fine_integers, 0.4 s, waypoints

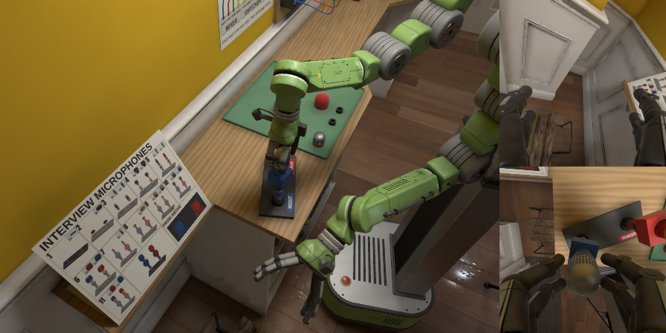R 473 170 226, 0 -1 -100, -23 -97 1, 46, tips 19 -30 147, 18 31 146, -18 31 146, -18 -31 147. L 418 508 132, 55 66 -52, 82 -31 48, 126, tips 18 74 147, 18 -74 147, -18 -74 147, -18 74 147. Base. Camera 435 830 946, 12 -64 -76, -98 -20 0
47286,17017,22566,31145,-3637,-44,4577,1851,-3044,14689,1842,3133,14638,-1842,3132,14649,-1842,-3139,14662,41836,50825,13157,-19492,-17551,-14599,12610,1842,7397,14659,1842,-7405,14655,-1842,-7404,14656,-1842,7405,14655,0,0,0

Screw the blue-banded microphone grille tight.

47229,16983,22568,30509,7485,-62,4581,1847,-3067,14693,1842,3181,14634,-1842,3103,14645,-1842,-3205,14652,41806,48889,12794,-19863,-14053,-17470,12610,1842,7401,14657,1842,-7409,14653,-1842,-7409,14653,-1842,7410,14653,12,9,1
